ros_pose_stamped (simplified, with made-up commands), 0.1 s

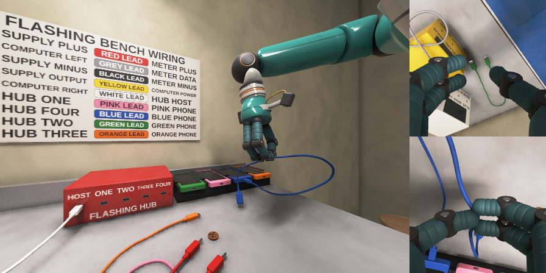R 279 -378 130, -23 2 -97, 6 100 0, 0, tips 0 -8 129, 12 3 130, -12 3 130. L 336 436 235, 19 9 -98, -44 90 0, 24, tips 0 21 146, 12 -20 147, -12 -20 147. Base. Head -45 0. Camera 162 -64 186, 71 -71 0, -71 -71 0
right_pose: {position: {x: 0.2790, y: -0.3782, z: 0.1303}, orientation: {x: -0.030, y: -0.993, z: -0.005, w: 0.117}}
right_gripper: {position: 0.0000}
right_thumb: {thumb_x: 0.0000, thumb_y: -0.0076, thumb_z: 0.1291}
right_index: {index_x: 0.0115, index_y: 0.0033, index_z: 0.1303}
right_middle: {middle_x: -0.0115, middle_y: 0.0032, middle_z: 0.1302}
left_pose: {position: {x: 0.3356, y: 0.4356, z: 0.2347}, orientation: {x: -0.227, y: 0.968, z: 0.023, w: 0.103}}
left_gripper: {position: 0.0237}
left_thumb: {thumb_x: 0.0000, thumb_y: 0.0210, thumb_z: 0.1456}
left_index: {index_x: 0.0115, index_y: -0.0197, index_z: 0.1470}
left_middle: {middle_x: -0.0115, middle_y: -0.0197, middle_z: 0.1469}
base: {forward: 0.0000, left: 0.0000, turn_left: 0.000}
head: {pan: -0.786, tilt: 0.000}

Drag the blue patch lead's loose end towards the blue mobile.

right_pose: {position: {x: 0.2612, y: -0.3746, z: 0.1115}, orientation: {x: -0.039, y: -0.988, z: -0.006, w: 0.147}}
right_gripper: {position: 0.0006}
right_thumb: {thumb_x: 0.0000, thumb_y: -0.0003, thumb_z: 0.1244}
right_index: {index_x: 0.0115, index_y: -0.0024, index_z: 0.1265}
right_middle: {middle_x: -0.0115, middle_y: -0.0020, middle_z: 0.1265}
left_pose: {position: {x: 0.3357, y: 0.4356, z: 0.2346}, orientation: {x: -0.227, y: 0.968, z: 0.023, w: 0.103}}
left_gripper: {position: 0.0236}
left_thumb: {thumb_x: 0.0000, thumb_y: 0.0213, thumb_z: 0.1457}
left_index: {index_x: 0.0115, index_y: -0.0192, index_z: 0.1465}
left_middle: {middle_x: -0.0115, middle_y: -0.0196, middle_z: 0.1470}
